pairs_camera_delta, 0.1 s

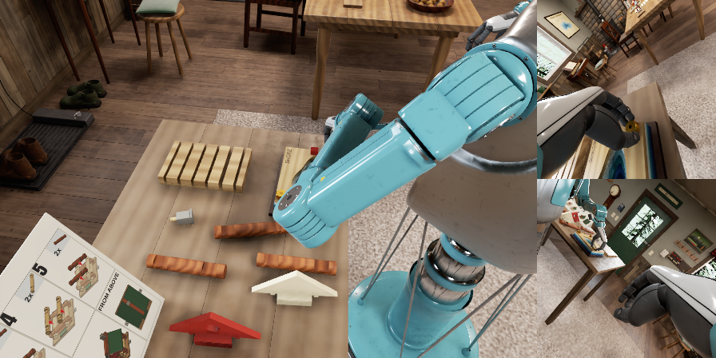R 625 -375 1125, -34 68 64, -93 -16 -32, 12, tips 16 33 125, 21 60 126, 4 60 125. L 179 -78 1013, -2 69 72, 31 69 -66, 20, tips 15 -29 124, 24 -64 125, 7 -64 125. Base. Camera 748, 1 -69 -72

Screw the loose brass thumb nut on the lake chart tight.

R: position x=+0 y=+0 z=+0 grip=-1 thumb thumb_x=+0 thumb_y=+0 thumb_z=+0 index index_x=+0 index_y=+0 index_z=+0 middle middle_x=+0 middle_y=+0 middle_z=+0 | L: position x=+0 y=+0 z=+1 rotation rx=-0.3 ry=+13.0 rz=+13.5 grip=-16 thumb thumb_x=+0 thumb_y=-9 thumb_z=-3 index index_x=+0 index_y=+2 index_z=+0 middle middle_x=-1 middle_y=+2 middle_z=-2
